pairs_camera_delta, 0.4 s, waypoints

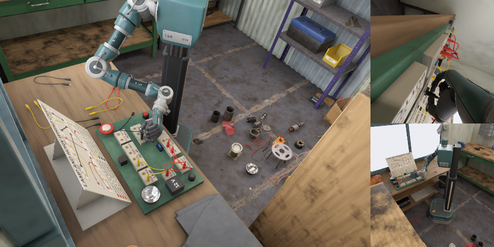R -192 60 1193, -82 55 -14, 55 70 -46, 1, tips 18 34 107, 21 55 107, 6 45 63, -10 43 56, -22 42 51. Base. Camera 1791, 14 -66 -74

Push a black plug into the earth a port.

position x=-1 y=+0 z=-1 rotation rx=-0.2 ry=+0.0 rz=+0.1 grip=+9 thumb thumb_x=+0 thumb_y=-7 thumb_z=+0 index index_x=+0 index_y=+9 index_z=+0 middle middle_x=+0 middle_y=-1 middle_z=+4 ring ring_x=+0 ring_y=-2 ring_z=+3 little little_x=+1 little_y=-2 little_z=+2 | base forward=+0 left=+0 turn_left=+0.0
